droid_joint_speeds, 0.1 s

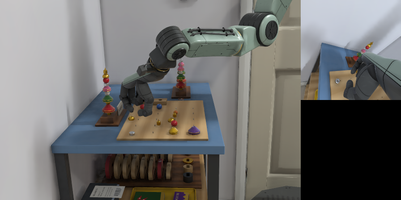R joints -51 34 62 -41 -89 80, 589 409 827, 6 -4 -100, 85 -52 7, 13, tips 22 34 129, 23 78 131, 8 53 89, -13 49 79. Torso joints 655. Base. Camera 276 1308 1155, 27 -92 -29, -96 -27 -4

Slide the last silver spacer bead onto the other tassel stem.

[-0.06, 0.22, -0.66, -0.03, 0.31, 0.32, 0.89, 0.000, 0.000, 0.000, 0.000, 0.000, 0.000, 0.000, 0.000, 0.000, 0.000, 0.000, 0.000, 0.000, 0.000, 0.000, 0.00]
